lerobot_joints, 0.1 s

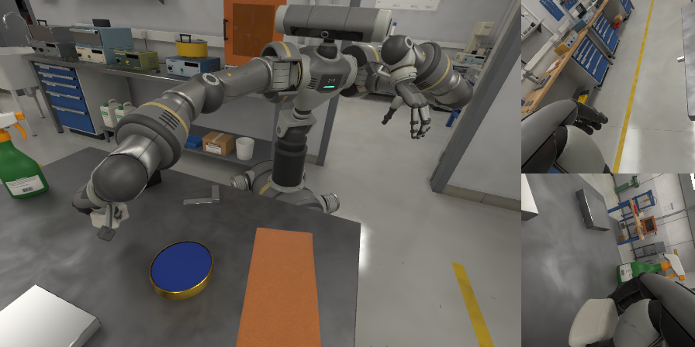R joints 115 61 -124 31 73 -99 79, 463 -727 80, -45 15 -88, -49 -87 11, 32, tips 14 15 105, 18 60 106, 3 59 105, -10 55 103, -23 54 92. L joints 107 22 -64 124 59 -115 86, 542 -1 228, 0 0 -100, -100 0 0, 81, tips 13 10 103, 18 -89 104, 3 -90 105, -11 -90 102, -24 -88 86. Torso joints 182. Camera 953 -603 453, -76 37 -53, 40 91 6
{"right_j1.pos": 114.9, "right_j2.pos": 60.7, "right_j3.pos": -123.8, "right_j4.pos": 31.0, "right_j5.pos": 72.7, "right_j6.pos": -99.1, "right_j7.pos": 79.4, "right_grip.pos": 40, "right_thumb_x.pos": 13.6, "right_thumb_y.pos": 15.5, "right_thumb_z.pos": 105.0, "right_index_x.pos": 17.7, "right_index_y.pos": 60.4, "right_index_z.pos": 105.6, "right_middle_x.pos": 3.0, "right_middle_y.pos": 59.4, "right_middle_z.pos": 105.5, "right_ring_x.pos": -10.4, "right_ring_y.pos": 55.4, "right_ring_z.pos": 103.1, "right_little_x.pos": -23.4, "right_little_y.pos": 54.3, "right_little_z.pos": 92.1, "left_j1.pos": 106.8, "left_j2.pos": 21.9, "left_j3.pos": -64.3, "left_j4.pos": 123.5, "left_j5.pos": 59.3, "left_j6.pos": -115.0, "left_j7.pos": 85.8, "left_grip.pos": 100, "left_thumb_x.pos": 12.6, "left_thumb_y.pos": 10.3, "left_thumb_z.pos": 103.3, "left_index_x.pos": 17.7, "left_index_y.pos": -89.0, "left_index_z.pos": 104.3, "left_middle_x.pos": 3.4, "left_middle_y.pos": -89.5, "left_middle_z.pos": 105.2, "left_ring_x.pos": -10.5, "left_ring_y.pos": -90.1, "left_ring_z.pos": 102.1, "left_little_x.pos": -23.6, "left_little_y.pos": -87.9, "left_little_z.pos": 85.7, "t1.pos": 182.2}

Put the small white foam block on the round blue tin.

{"right_j1.pos": 116.2, "right_j2.pos": 58.1, "right_j3.pos": -122.4, "right_j4.pos": 35.2, "right_j5.pos": 71.3, "right_j6.pos": -101.6, "right_j7.pos": 82.0, "right_grip.pos": 22, "right_thumb_x.pos": 12.8, "right_thumb_y.pos": 22.7, "right_thumb_z.pos": 104.0, "right_index_x.pos": 17.7, "right_index_y.pos": 56.2, "right_index_z.pos": 104.9, "right_middle_x.pos": 3.1, "right_middle_y.pos": 57.2, "right_middle_z.pos": 104.9, "right_ring_x.pos": -10.0, "right_ring_y.pos": 52.3, "right_ring_z.pos": 102.5, "right_little_x.pos": -23.2, "right_little_y.pos": 54.9, "right_little_z.pos": 92.1, "left_j1.pos": 106.8, "left_j2.pos": 21.9, "left_j3.pos": -64.3, "left_j4.pos": 123.5, "left_j5.pos": 59.3, "left_j6.pos": -115.0, "left_j7.pos": 85.8, "left_grip.pos": 100, "left_thumb_x.pos": 12.6, "left_thumb_y.pos": 10.3, "left_thumb_z.pos": 103.3, "left_index_x.pos": 17.7, "left_index_y.pos": -89.0, "left_index_z.pos": 104.3, "left_middle_x.pos": 3.4, "left_middle_y.pos": -89.5, "left_middle_z.pos": 105.2, "left_ring_x.pos": -10.5, "left_ring_y.pos": -90.1, "left_ring_z.pos": 102.1, "left_little_x.pos": -23.6, "left_little_y.pos": -87.9, "left_little_z.pos": 85.7, "t1.pos": 182.1}
